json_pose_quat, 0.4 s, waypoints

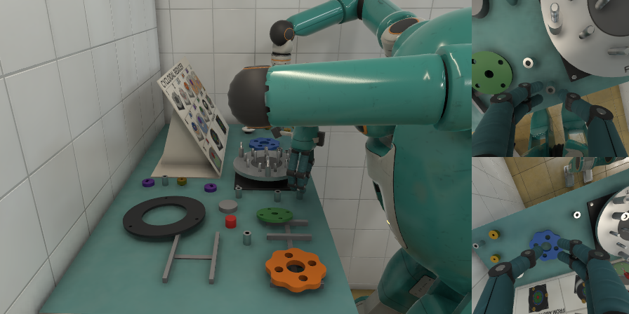R 351 -395 123, 0 0 -100, 19 98 0, 21, tips 0 -20 146, 12 19 147, -12 18 147. L 282 -79 42, 3 7 -100, -36 -93 -7, 22, tips 0 20 145, 12 -19 147, -12 -19 147. Base. Camera 325 733 452, 13 -91 -39, -99 -14 0
{"right": {"position": [0.351, -0.395, 0.123], "rotation": [0.002, 0.093, 0.996, 0.001], "gripper": 0.021, "thumb": [0.000, -0.020, 0.146], "index": [0.012, 0.019, 0.147], "middle": [-0.012, 0.018, 0.147]}, "left": {"position": [0.282, -0.079, 0.042], "rotation": [0.036, -0.983, 0.181, -0.008], "gripper": 0.022, "thumb": [0.000, 0.020, 0.145], "index": [0.012, -0.019, 0.147], "middle": [-0.012, -0.019, 0.147]}, "base": [0.000, 0.000, 0.000]}

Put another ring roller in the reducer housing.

{"left": {"position": [0.281, -0.081, 0.023], "thumb": [0.000, 0.021, 0.146]}}
